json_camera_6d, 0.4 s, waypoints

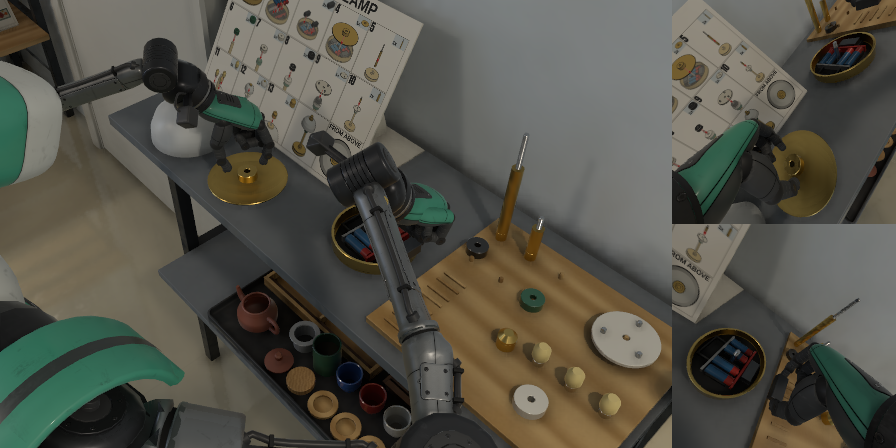R 99 29 964, -1 71 70, 77 -44 46, 22, tips 15 21 125, 15 71 125, 7 44 63, -10 41 57, -22 41 51. L -151 -103 1156, -1 71 71, -95 21 -22, 29, tips 15 -17 124, 15 -77 125, 6 -44 75, -10 -40 66, -21 -39 59. Base. Camera 770, 1 -71 -71
{"right": {"position": [0.099, 0.029, 0.964], "rotation": [-0.634, -0.549, 0.544, 0.773, -0.442, 0.455], "gripper": 0.022, "thumb": [0.015, 0.021, 0.125], "index": [0.015, 0.071, 0.125], "middle": [0.007, 0.044, 0.063], "ring": [-0.010, 0.041, 0.057], "little": [-0.022, 0.041, 0.051]}, "left": {"position": [-0.151, -0.103, 1.156], "rotation": [0.308, 0.673, -0.672, -0.951, 0.213, -0.223], "gripper": 0.029, "thumb": [0.015, -0.017, 0.124], "index": [0.015, -0.077, 0.125], "middle": [0.006, -0.044, 0.075], "ring": [-0.010, -0.040, 0.066], "little": [-0.021, -0.039, 0.059]}, "base": [0.000, 0.000, 0.000]}

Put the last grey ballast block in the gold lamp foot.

{"right": {"position": [0.056, -0.030, 1.020], "rotation": [-0.635, -0.549, 0.543, 0.772, -0.445, 0.453], "gripper": 0.007, "thumb": [0.016, 0.035, 0.122], "index": [0.017, 0.057, 0.122], "middle": [0.007, 0.044, 0.063], "ring": [-0.011, 0.042, 0.056], "little": [-0.021, 0.041, 0.051]}, "left": {"position": [-0.151, -0.103, 1.156], "rotation": [0.308, 0.673, -0.673, -0.951, 0.213, -0.223], "gripper": 0.029, "thumb": [0.015, -0.017, 0.124], "index": [0.015, -0.077, 0.125], "middle": [0.006, -0.044, 0.075], "ring": [-0.010, -0.040, 0.065], "little": [-0.021, -0.040, 0.060]}, "base": [0.000, 0.000, 0.000]}
